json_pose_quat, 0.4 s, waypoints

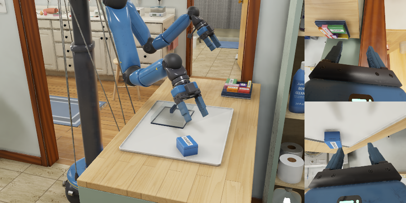R 374 -711 97, 33 -58 -74, 87 49 0, 69. L 605 -39 187, 51 -39 -77, 60 80 0, 70. Base. Camera 154 -1770 611, 5 92 -39, 100 -6 -2
{"right": {"position": [0.374, -0.711, 0.097], "rotation": [0.310, 0.471, 0.806, -0.180], "gripper": 0.069}, "left": {"position": [0.605, -0.039, 0.187], "rotation": [0.325, 0.297, 0.891, -0.109], "gripper": 0.070}, "base": [0.000, 0.000, 0.000]}

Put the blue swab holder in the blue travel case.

{"right": {"position": [0.323, -0.784, 0.093], "rotation": [0.284, 0.575, 0.735, -0.223], "gripper": 0.072}}
